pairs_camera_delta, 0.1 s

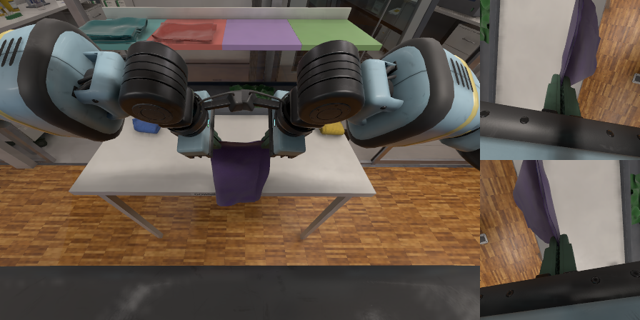R 63 -41 405, -20 22 95, 1 -97 23, 2. L -57 -41 405, 21 23 95, -1 97 -23, 2. Base. Head 0 52. Camera 1340, 0 -62 -78

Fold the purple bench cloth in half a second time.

R: position x=+0 y=-10 z=+27 rotation rx=+1.0 ry=+0.0 rz=+0.1 grip=-2 | L: position x=+0 y=-10 z=+26 rotation rx=+1.0 ry=+0.0 rz=+0.0 grip=-2 | head pan=+0.0 tilt=-0.1
